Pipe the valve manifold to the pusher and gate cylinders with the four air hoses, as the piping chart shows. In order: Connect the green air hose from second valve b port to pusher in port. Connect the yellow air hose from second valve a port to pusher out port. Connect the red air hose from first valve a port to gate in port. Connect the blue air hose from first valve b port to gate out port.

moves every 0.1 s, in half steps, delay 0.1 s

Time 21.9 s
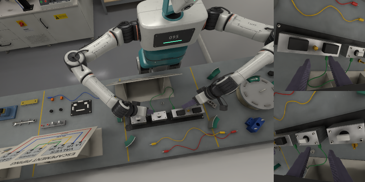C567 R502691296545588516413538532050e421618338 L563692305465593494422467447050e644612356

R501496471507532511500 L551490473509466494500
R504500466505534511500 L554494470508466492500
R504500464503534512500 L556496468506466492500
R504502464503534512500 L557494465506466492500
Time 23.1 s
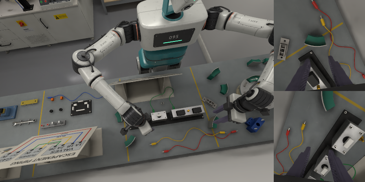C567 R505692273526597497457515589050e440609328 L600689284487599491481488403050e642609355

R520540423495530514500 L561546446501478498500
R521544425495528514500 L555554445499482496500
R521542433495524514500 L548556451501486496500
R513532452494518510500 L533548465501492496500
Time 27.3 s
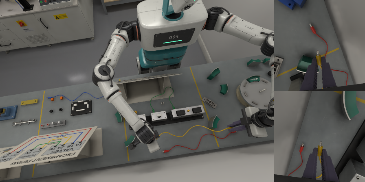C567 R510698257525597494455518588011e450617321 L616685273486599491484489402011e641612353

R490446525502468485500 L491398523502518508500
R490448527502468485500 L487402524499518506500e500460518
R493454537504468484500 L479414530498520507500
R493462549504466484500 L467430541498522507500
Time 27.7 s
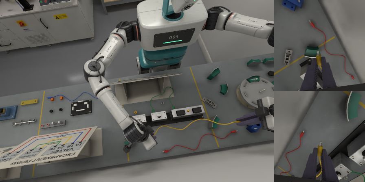C567 R508687263535593501439522576011e442616324 L613666278480598493473487405011e642604357

R495474563502466485500 L451452553498526507500
R496482577504468484500 L439470560498530507500
R497486581504468484500 L432480566498532507500
R498488583504466484500e461504524 L428484569496534507500
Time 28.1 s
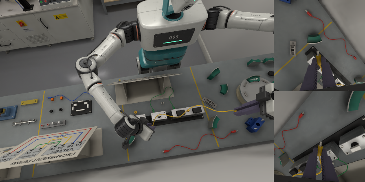C567 R507682277545589513425529559011e432618330 L602656290474596495454483413011e647601364

R498492583504466484500 L428488569496534507500
R499496581504466484500 L427492565496532507500e508492517
R507510570507466486500 L429508556496532507500
R512526559509466485500 L430528550498532507500
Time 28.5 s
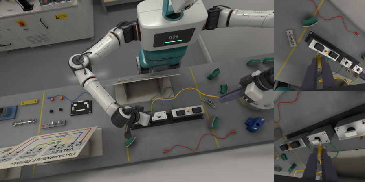C567 R507680295549583527416537539011e425621334 L586654305469595498435477428011e649600368

R522542546509468485500 L432546541498532507500
R524552537509468485500 L434556535496532507500
R525552533505470486500 L439560529493530506500
R524550529500476490500 L446562524493526506500e493518479
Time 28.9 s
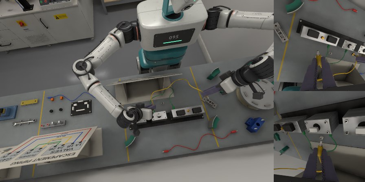C567 R513691306549574546413546518011e430629330 L570666315465594503419471449011e649605364

R522542521492484494500 L456564515493522504500
R519534512486492495500 L469566508494518501500
R516530506480498495500 L477568499494516501500
R515526502476500496500 L482568494492516502500
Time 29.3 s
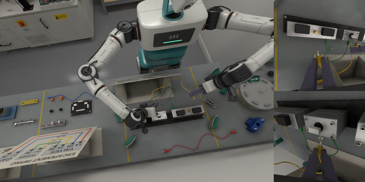C567 R517699309548575545414550507011e430632330 L563679317464593504413468462011e646610359

R515526502477500497500 L483568496492514502500
R515526502477500497500e488494509 L483568496492514500500e487522481
R515526502477502497500 L484568494492514500500e485518481
R515522501477502497500 L484566494492514500500e487528481
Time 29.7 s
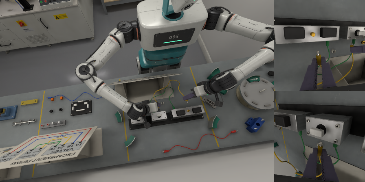C567 R520705310550581530415553498011e427631332 L559694316464593503410466474011e644616354

R515522502479500497500 L484564496492512500500e487534481
R515520502481500497500 L484558496494512499500e485530481
R511516502485500498500 L489544497496508501500e489518488
R506508501491500498500 L493528498496506501500
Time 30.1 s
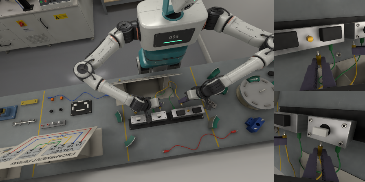C567 R524710310552584516416554489011e425632333 L555709315464593503408464485011e641622350

R502504501496500499500 L498514499
hold
hold
hold
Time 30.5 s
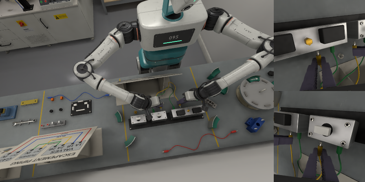C567 R524710310552584515417554488011e425632333 L555710315464593502408464487011e640623350

hold
R499500496 L500498498
R499500494 L501498496
R500500492 L502498493
R502500489 L502500489
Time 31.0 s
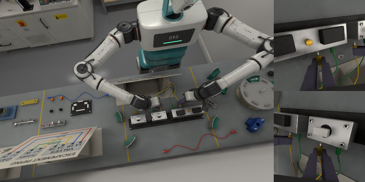C567 R524710309552584515416554488011e425632333 L555710314464593502408464487011e640623350

R501500485 L501500487
R502500483 L502500485
R503498479 L503500479
R504498474 L504500474
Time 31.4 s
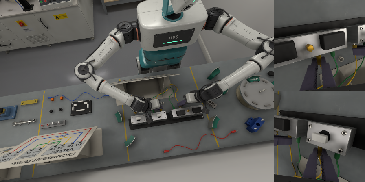C567 R524710307552584516416554488011e427633332 L556710311464593503407464487011e639624349

R506500464496502499500 L504498466498498500500
R506502466 L504498466
R506502468 L504500466
L503500468
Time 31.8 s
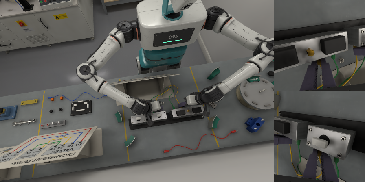C567 R524710304552584516416554488011e428633331 L556710309464593504407465486011e638625348

R504500476
hold
R504500476
R502500483 L500498484
R502500491 L500498492
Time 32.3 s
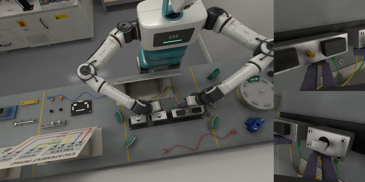C567 R524710304552584516416554488011e428633331 L556710309464593504407465486011e638625348

R500500498e495490503 L498498499
R499500504 L497498505
L498498507
R499500504
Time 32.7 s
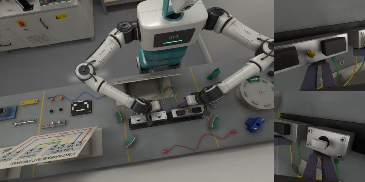C567 R524710304552584514417554488011e427632331 L556710309464593501408464486011e639624349

hold
hold
R500500500 L499498502
R499500496502498500512 L500498498500502500512
hold
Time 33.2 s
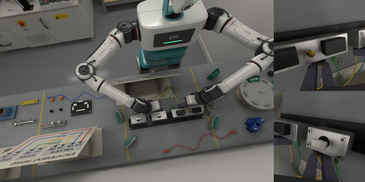C567 R524710304552584515417554487013e427632331 L556710309464593502407465487011e639624349

R501500496 L500500498
hold
hold
hold
